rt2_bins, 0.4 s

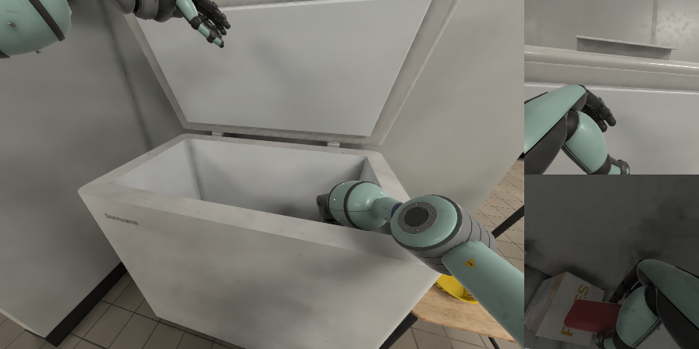R 573 -92 505, -25 34 -91, -31 -91 -26, 26, tips 15 18 124, 16 72 125, 6 45 63, -10 43 55. L 617 251 1151, 47 -65 -60, -85 -16 -49, 52, tips 15 -13 125, 21 -80 126, 4 -80 125, -13 -81 121. Camera 132 24 1096, 83 23 -52, 26 -97 0

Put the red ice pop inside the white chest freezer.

0 128 128 126 128 128 128 228 128 128 128 128 128 128 128 128 128 128 128 128 128 128 126 128 128 128 118 128 128 128 128 128 128 128 128 128 128 128 128
